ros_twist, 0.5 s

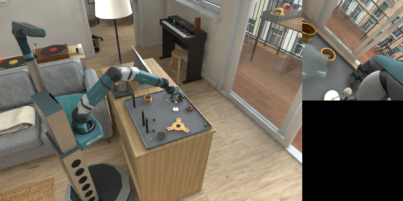R 710 -220 93, 0 0 -100, 94 -34 0, 32, tips 15 24 124, 21 71 125, 4 71 125. Base. Camera -251 -1056 1094, 51 60 -62, 74 -67 -4

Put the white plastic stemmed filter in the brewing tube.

twist: {linear: {x: 0.000, y: 0.000, z: 0.000}, angular: {x: 0.00, y: 0.00, z: 0.00}}
gripper: {position: 0.018}
thumb: {thumb_x: 0.000, thumb_y: 0.008, thumb_z: 0.000}
index: {index_x: 0.000, index_y: -0.009, index_z: 0.000}
middle: {middle_x: 0.000, middle_y: -0.015, middle_z: 0.000}
cmd_vel: {linear: {x: 0.000, y: 0.000}, angular: {z: 0.000}}
